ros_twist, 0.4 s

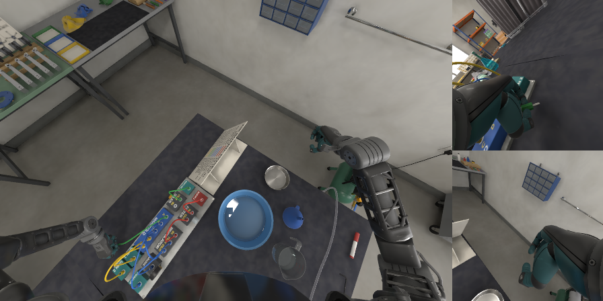R 469 -348 381, 4 16 -99, 97 -24 0, 12, tips 17 28 107, 17 66 107, 7 44 74, -10 41 66. L 45 562 46, 3 -12 -99, 97 25 0, 1, tips 17 -35 105, 18 -58 107, 7 -44 63, -10 -42 56. Base. Head 0 69. Camera 216 0 947, 36 0 -93, 0 -100 0

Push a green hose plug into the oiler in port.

right_twist: {linear: {x: 0.000, y: 0.000, z: 0.000}, angular: {x: 0.00, y: 0.00, z: 0.00}}
right_gripper: {position: 0.012}
right_thumb: {thumb_x: 0.000, thumb_y: 0.000, thumb_z: 0.000}
right_index: {index_x: 0.000, index_y: 0.000, index_z: 0.000}
right_middle: {middle_x: 0.000, middle_y: 0.000, middle_z: 0.000}
right_ring: {ring_x: 0.000, ring_y: 0.000, ring_z: 0.000}
left_twist: {linear: {x: 0.090, y: -0.007, z: 0.011}, angular: {x: -0.24, y: -0.06, z: -0.01}}
left_gripper: {position: 0.000}
left_thumb: {thumb_x: 0.000, thumb_y: 0.000, thumb_z: 0.000}
left_index: {index_x: 0.000, index_y: 0.000, index_z: 0.000}
left_middle: {middle_x: 0.000, middle_y: 0.000, middle_z: 0.000}
left_ring: {ring_x: 0.000, ring_y: 0.000, ring_z: 0.000}
cmd_vel: {linear: {x: 0.000, y: 0.000}, angular: {z: 0.000}}
head: {pan: 0.00, tilt: 0.00}
